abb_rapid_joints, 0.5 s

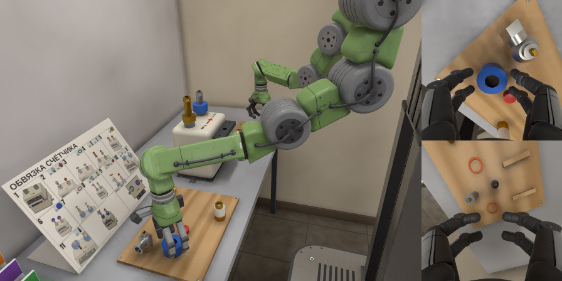R joints 37 26 -7 73 144 112 127, 455 -480 746, 0 0 -100, 94 -34 0, 33, tips 18 -25 130, 18 24 131, -18 24 130, -18 -24 131. L joints 23 4 47 30 150 98 -92, 508 375 747, 0 0 -100, 77 -64 0, 65, tips 18 40 147, 18 -41 146, -18 -41 146, -18 41 146. Torso joints 738. Base. Camera 147 891 1370, 35 -81 -46, -93 -36 -7
T_ROB_R: MoveAbsJ [37.0,25.7,-6.9,72.8,143.5,111.6,126.5], vmax, fine, tool0;
T_ROB_R: g_MoveTo 33.0;
T_ROB_R: Set_thumb [18.4,-24.6,130.4];
T_ROB_R: Set_index [18.4,24.4,130.7];
T_ROB_R: Set_middle [-18.4,24.3,130.2];
T_ROB_R: Set_ring [-18.4,-24.2,130.6];
T_ROB_L: MoveAbsJ [22.7,4.1,47.3,30.3,150.2,98.1,-92.4], vmax, fine, tool0;
T_ROB_L: g_MoveTo 65.1;
T_ROB_L: Set_thumb [18.3,40.5,146.8];
T_ROB_L: Set_index [18.4,-40.6,146.1];
T_ROB_L: Set_middle [-18.4,-40.9,146.2];
T_ROB_L: Set_ring [-18.4,41.2,146.3];
Set_torso [738.0];
Set_base [0.0,0.0,0.0];

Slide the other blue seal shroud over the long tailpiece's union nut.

T_ROB_R: g_MoveTo 33.4;
T_ROB_R: Set_thumb [18.4,-24.7,130.4];
T_ROB_R: Set_index [18.4,24.1,130.3];
T_ROB_R: Set_middle [-18.4,24.5,130.3];
T_ROB_R: Set_ring [-18.4,-24.3,130.3];
T_ROB_L: MoveAbsJ [22.7,5.7,44.0,29.6,151.6,94.9,-90.9], vmax, fine, tool0;
T_ROB_L: g_MoveTo 37.7;
T_ROB_L: Set_thumb [18.3,27.2,146.8];
T_ROB_L: Set_index [18.4,-27.2,146.5];
T_ROB_L: Set_middle [-18.4,-27.4,146.6];
T_ROB_L: Set_ring [-18.4,27.8,146.7];
Set_base [-0.1,-0.1,0.0];
